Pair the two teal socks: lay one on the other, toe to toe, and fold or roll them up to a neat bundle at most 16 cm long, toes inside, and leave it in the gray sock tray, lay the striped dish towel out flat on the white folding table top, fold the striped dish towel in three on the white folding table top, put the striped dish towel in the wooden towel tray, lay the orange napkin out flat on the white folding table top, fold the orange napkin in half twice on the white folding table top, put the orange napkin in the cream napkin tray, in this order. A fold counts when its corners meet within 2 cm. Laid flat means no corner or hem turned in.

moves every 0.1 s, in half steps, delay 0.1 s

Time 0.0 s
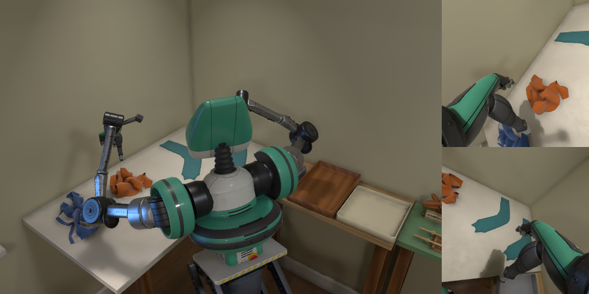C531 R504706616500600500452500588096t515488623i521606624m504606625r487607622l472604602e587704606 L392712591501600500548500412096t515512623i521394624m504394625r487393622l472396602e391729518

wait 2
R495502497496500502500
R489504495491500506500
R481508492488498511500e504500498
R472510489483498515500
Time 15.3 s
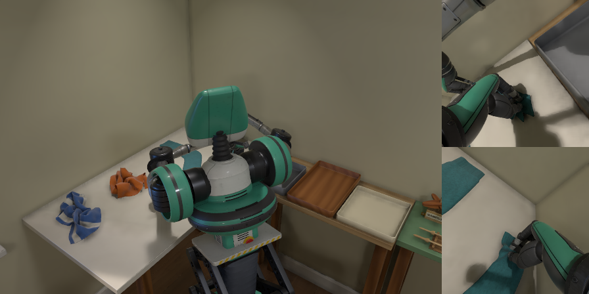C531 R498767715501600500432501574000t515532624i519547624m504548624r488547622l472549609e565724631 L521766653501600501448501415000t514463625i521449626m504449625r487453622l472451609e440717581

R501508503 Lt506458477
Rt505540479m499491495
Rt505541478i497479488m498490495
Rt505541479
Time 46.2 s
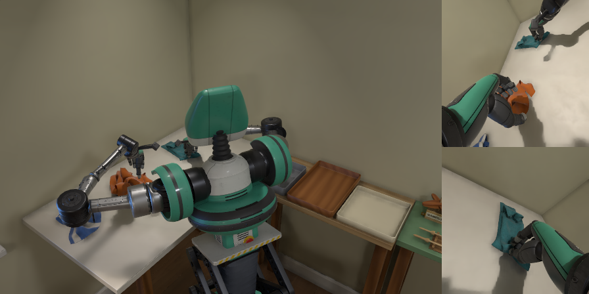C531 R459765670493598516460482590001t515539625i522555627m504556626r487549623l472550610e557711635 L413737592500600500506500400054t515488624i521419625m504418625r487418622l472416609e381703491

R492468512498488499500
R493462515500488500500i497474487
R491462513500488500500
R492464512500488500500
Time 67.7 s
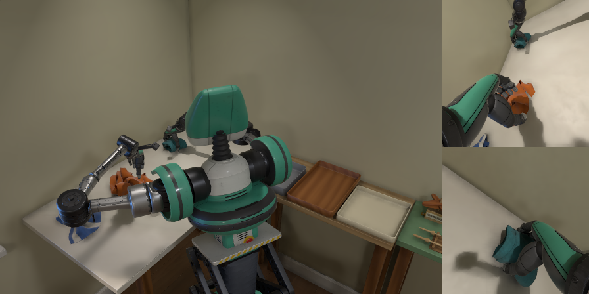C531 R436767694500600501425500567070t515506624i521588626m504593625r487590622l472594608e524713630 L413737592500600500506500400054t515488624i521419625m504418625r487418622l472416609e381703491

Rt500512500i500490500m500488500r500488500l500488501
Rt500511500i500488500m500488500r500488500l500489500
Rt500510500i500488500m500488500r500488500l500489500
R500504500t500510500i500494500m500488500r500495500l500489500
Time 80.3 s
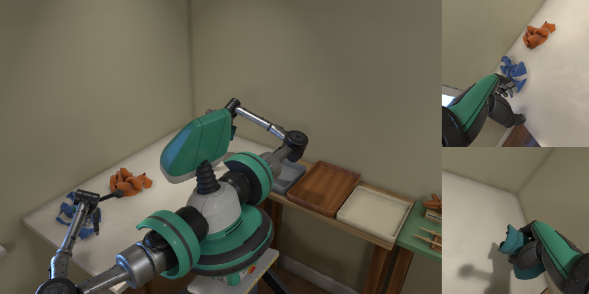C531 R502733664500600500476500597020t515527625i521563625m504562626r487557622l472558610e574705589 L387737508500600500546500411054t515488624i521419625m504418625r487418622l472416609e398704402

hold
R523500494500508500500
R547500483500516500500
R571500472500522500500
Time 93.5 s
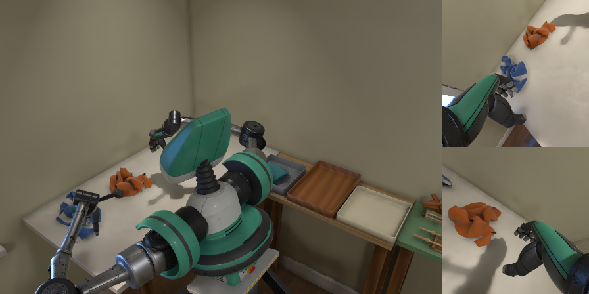C531 R429731617501600500428501570074t515503624i521592626m504592626r488591622l473591608e529703608 L387737508500600500546500411054t515488624i521419625m504418625r487418622l472416609e398704402

R425518473502492501500t500505500i500491500m500495500r500495500
R433522475500492500500t500504500i500498500m500496500r500497500
R437528480499492502500i500497500
R442534484501494503500t500506499i500498499m500496499
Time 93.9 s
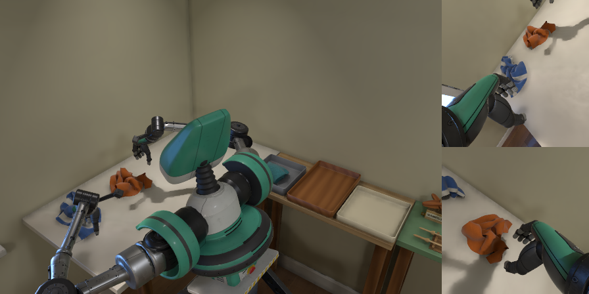C531 R412735611501600500424501566057t515511625i521582626m504582626r488582622l473583609e514704608 L387737508500600500546500411054t515488624i521419625m504418625r487418622l472416609e398704402

R449536486502494501500t500501500i500500499m500499500
R455540488502494501500t500504500i500499500m500499500e465508492
R462556492t500498500m500501500
R467570495t500499500
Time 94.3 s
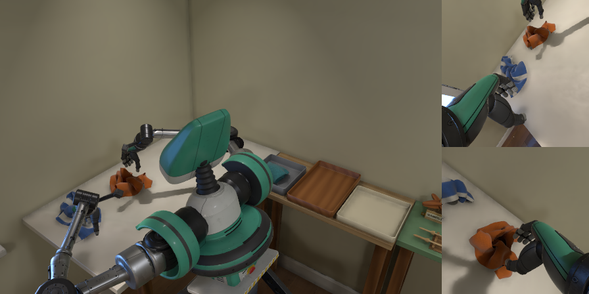C531 R400744607501600500421501562051t515514624i521582625m504580625r488581622l473583609e504706606 L387737508500600500546500411054t515488624i521419625m504418625r487418622l472416609e398704402

R481574497499500502500
R494566498
R501552498
R501536498
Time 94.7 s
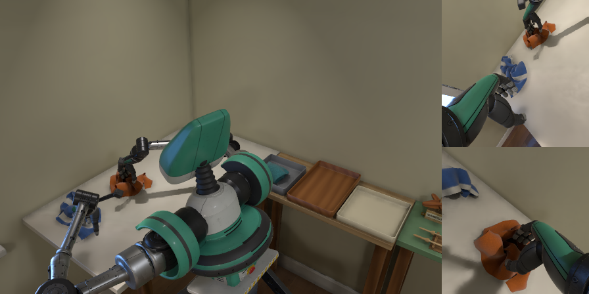C531 R395759607500600500421500561052t515514624i521580626m504580625r488581622l473583609e500712604 L387737508500600500546500411054t515488624i521419625m504418625r487418622l472416609e398704402

R500518500
hold
hold
hold
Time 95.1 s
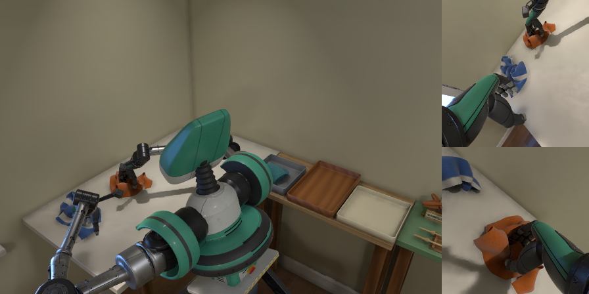C531 R396764607500600500421500562052t515514624i521580626m504580625r488581622l473583609e500715604 L387737508500600500546500411054t515488624i521419625m504418625r487418622l472416609e398704402

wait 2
Rt500503500i500497500m500497500r500497500l500498500
Rt500505500i500495500m500495500r500495500l500496500
Ri500495500r500495500l500496500
Rt500504500i500494500m500495500r500495500l500496500
Rt500504500i500494500m500495500r500495500l500496500
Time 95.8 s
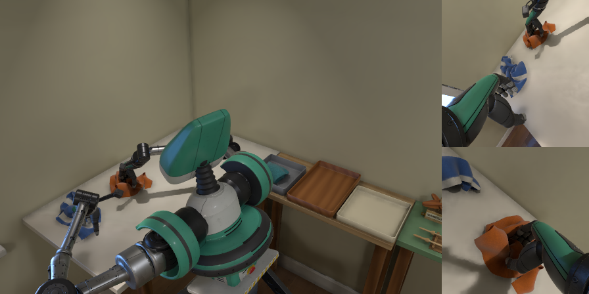C531 R396764607500600500421500562043t515518624i521575626m504576625r488576622l473579609e500715604 L387737508500600500546500411054t515488624i521419625m504418625r487418622l472416609e398704402

Ri500494500m500495500r500495500l500496500
Rt500504500i500494500m500495500r500495500l500496500
Rt500504500i500494500m500495500r500495500l500496500
Rt500504500i500494500m500495500r500495500l500496500
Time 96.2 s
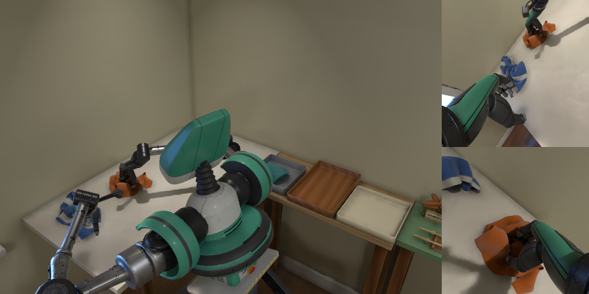C531 R396764607500600500421500562032t515522624i521568626m504570625r488570622l472574609e500715604 L387737508500600500546500411054t515488624i521419625m504418625r487418622l472416609e398704402

Rt500504500i500494500m500495500r500495500l500495500
Rt500504500i500494500m500495500r500495500l500495500
Rt500504500i500493500m500495500r500495500l500495500
Rt500505500i500493499m500495500r500495500l500495500
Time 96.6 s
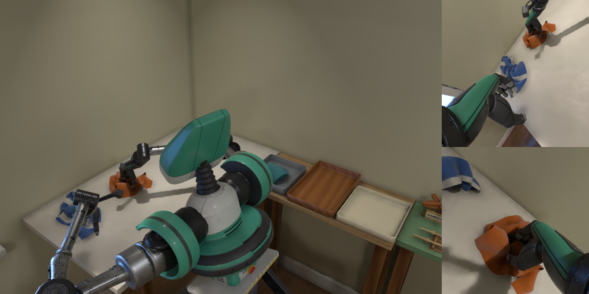C531 R396764607500600500421500562020t515526624i521560626m504563625r488564622l472568609e500715604 L387737508500600500546500411054t515488624i521419625m504418625r487418622l472416609e398704402

Rt500505500i500493499m500495500r500494500l500495500
Rt500505500i500494500m500495500r500494500l500494500
Rt500505500m500495500r500494500l500494500
Rt499505500i500495499m500495500r500494500l500494500
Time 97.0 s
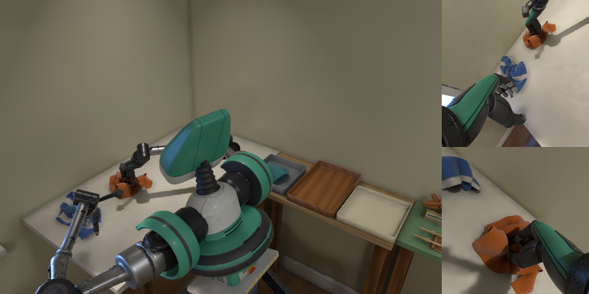C531 R396764607500600500421500562008t516532624i521553626m504557625r488557622l472561609e500715604 L387737508500600500546500411054t515488624i521419625m504418625r487418622l472416609e398704402

R507500504t499505500i500494498m500495500r500494500l500494500
R517498511500502500500t500505500m500495500r500494500l501494500e516492505
R530496520500504500500t500506500m500495500r500494499l501494500
R544494528500506500500t500508499m500494499l500494500
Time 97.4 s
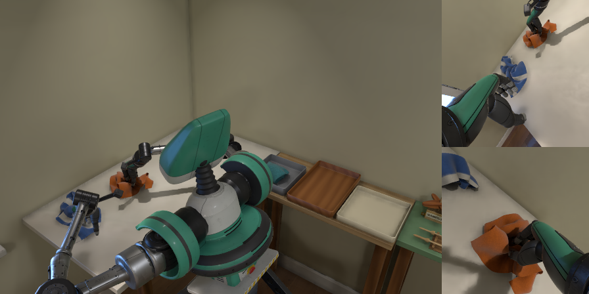C531 R398763608500600500422500562001t515535625i521550625m504552626r488550622l472554610e502714605 L387737508500600500546500411054t515488624i521419625m504418625r487418622l472416609e398704402

R551496535500506500500t501509498m501497499
R553496536500506500500t502525490i498487495m501493496
R554496535499506497500t505538481i497479491m502489494
R552496534499504497500t506543476i497475488m501487493
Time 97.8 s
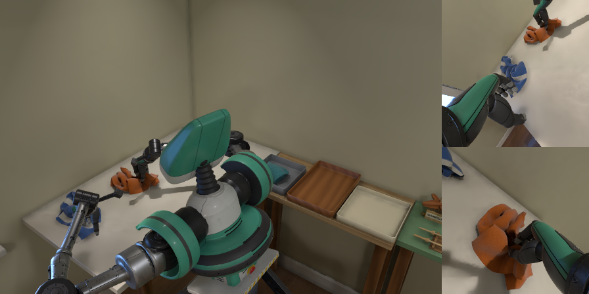C531 R409763616500600500425500566000t515537625i520551626m504550626r488547621l472549610e512713607 L387737508500600500546500411054t515488624i521419625m504418625r487418622l472416609e398704402

R552498534500504500500
R555500533500504500500e551490502
R498500499500500500500t505544475m499486492
R497498505
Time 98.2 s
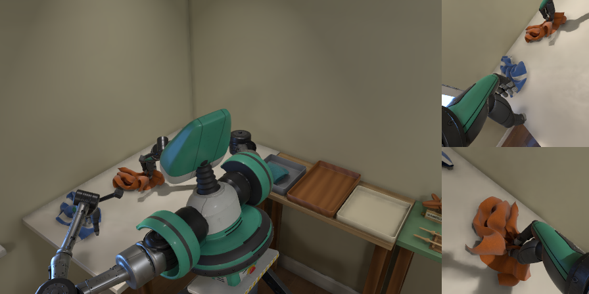C531 R416763620500600500426500567000t516537625i522549625m506551626r488547621l472549610e520713608 L387738508500600500546500411054t515488624i521419625m504418625r487418622l472416609e398704402

hold
R499498502t506545476i496476488
R500496500500500500500
Rm502486493
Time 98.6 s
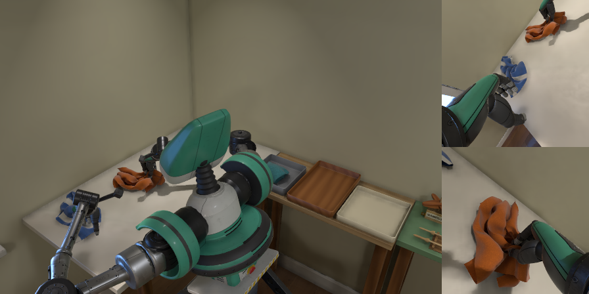C531 R416763620500600500426500567000t515537625i522549625m503550626r488547621l472549610e520713608 L387737508500600500546500411054t515488624i521419625m504418625r487418622l472416609e398704402

hold
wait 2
R500500500t506545475m502485492
R503500502t505540480i497479490m502487493
R512500508t503534485i497482492m501489494
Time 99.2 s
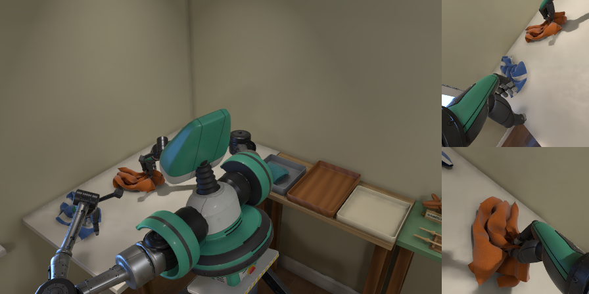C531 R416763620500600500426500567000t515537625i522550625m503550627r488547621l472549610e520713608 L387737508500600500546500411054t515488624i521419625m504418625r487418622l472416609e398704402

R520498513t503529488i498485493m502490495
R529498518500502500500t502526490i498486494m503492496
R536498521t502524491i499488495
R538498522t502523492m501492496
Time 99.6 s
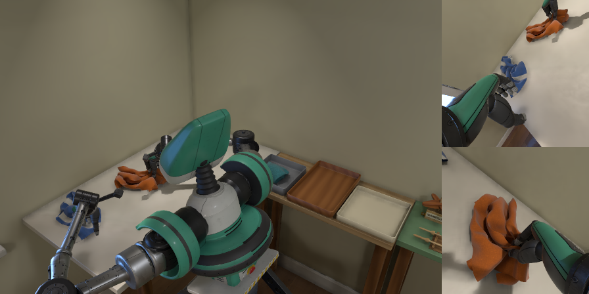C531 R421763623500600500426500568000t515536626i522549625m503550627r488547621l472549610e524713608 L387737508500600500546500411054t515488624i521419625m504418625r487418622l472416609e398704402

R537496524t501522493i497490496
R535498523500502500500t501520493m501493496
R536498521
R536498521i498489496
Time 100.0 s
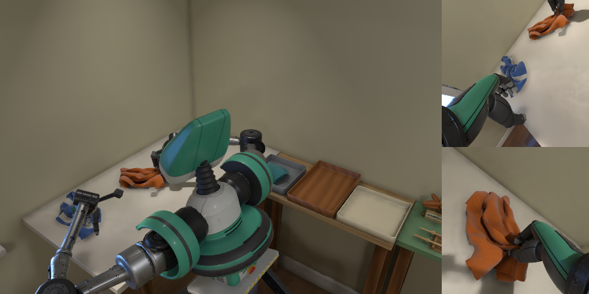C531 R428762628500600500427500568000t515537626i522550626m503550627r488547621l472549610e531712608 L387737508500600500546500411054t515488624i521419625m504418625r487418622l472416609e398704402

R538498522t501519494m501493497
R538498522498502499500i498490496
R536498521
R536500521500502500500
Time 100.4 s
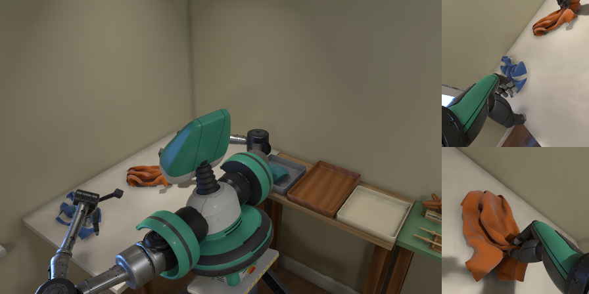C531 R437762633501600500428501569000t515536626i522550625m503550627r488547621l472549610e540711606 L387737508500600500546500411054t515488624i521419625m504418625r487418622l472416609e398704402

R537500519t501519494
R537498519
R537498519500502500500
R540500519
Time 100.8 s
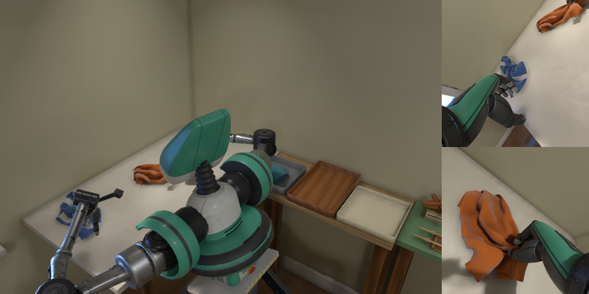C531 R444762637500600500428500570000t515536626i522550625m503550627r488547621l472549610e546710605 L387737508500600500546500411054t515488624i521419625m504418625r487418622l472416609e398704402

R540500519
R539498521
R537498519500502500500
R539498518
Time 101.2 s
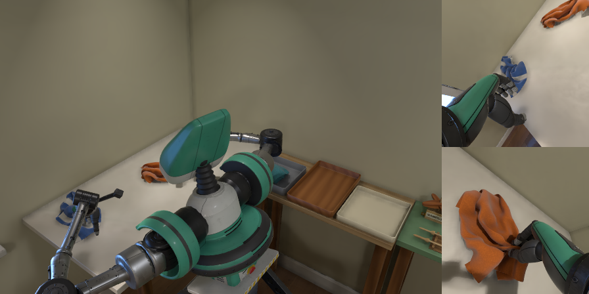C531 R453762642500600500429500570000t515536626i522550625m503550627r488547621l472549610e552709603 L387737508500600500546500411054t515488624i521419625m504418625r487418622l472416609e398704402

R539498518
R539500518500502500500
R539500518
R540500516
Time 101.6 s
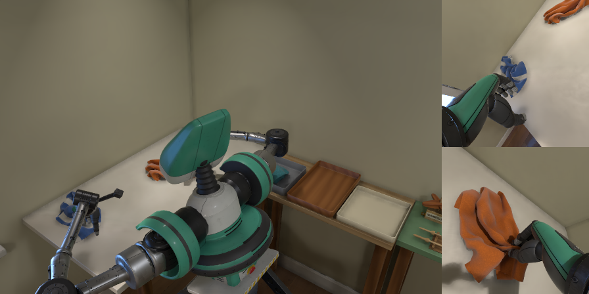C531 R461762646500600500430500571000t515536626i522550625m503550627r488547621l472549610e558708600 L387737508500600500546500411054t515488624i521419625m504418625r487418622l472416609e398704402

R539498518
R535498516500502500500
R532500513
R523500508
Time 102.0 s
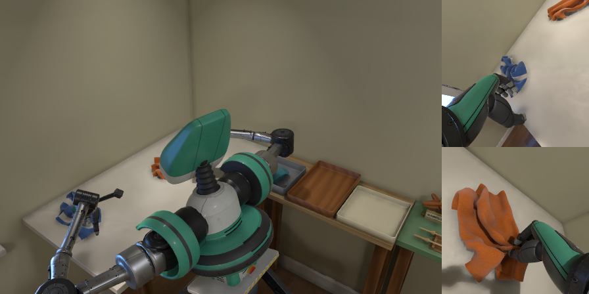C531 R469762649500600500430500572000t515536626i522549625m503550627r488547621l472549610e563706597 L387737508500600500546500411054t515488624i521419625m504418625r487418622l472416609e398704402

R516500505
R508500503
hold
hold
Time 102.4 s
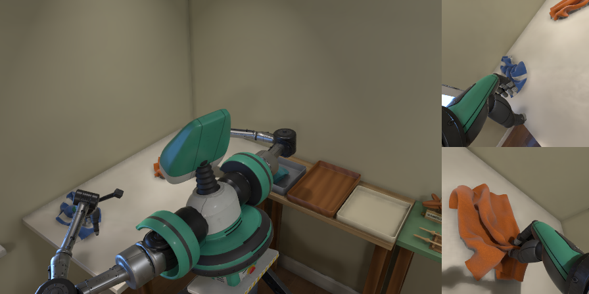C531 R472762650500600500430500572000t515536626i522549625m503550627r488547621l472549610e565705595 L387737508500600500546500411054t515488624i521419625m504418625r487418622l472416609e398704402

hold
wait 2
Rt501513496i499497499m500499498r499505501l499505501
Rt500498498i500511502m500512500r499517502l497514501
Rt500485498i500521501m500521499r498529502l499525500
